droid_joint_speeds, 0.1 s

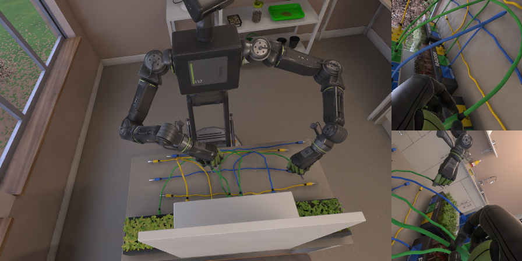R joints 51 30 -39 111 72 -68 -35, 488 -24 265, 40 23 -89, 4 96 27, 1, tips 19 34 106, 19 57 108, 6 45 63, -11 43 56, -22 41 51. L joints 48 69 -56 92 108 -54 -88, 498 332 127, 40 2 -91, -5 100 0, 1, tips 17 -35 105, 18 -57 108, 6 -45 62, -10 -43 56, -22 -42 51. Torso joints 461. Base. Camera 830 -43 1035, -56 -4 -83, 7 99 -10

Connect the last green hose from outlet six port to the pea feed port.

[0.22, -0.37, -0.08, -1.28, 0.81, -0.24, -1.06, 1.00, 0.000, 0.000, 0.000, 0.000, 0.000, 0.000, 0.000, 0.000, 0.000, 0.000, 0.000, 0.000, 0.000, 0.000, 0.000, 0.05, -0.74, -0.06, -1.21, 0.00, -0.48, -0.76, 1.00, 0.000, 0.000, 0.000, 0.000, 0.000, 0.000, 0.000, 0.000, 0.000, 0.000, 0.000, 0.000, 0.000, 0.000, 0.000, 0.000, 0.000, 0.000, 0.00]
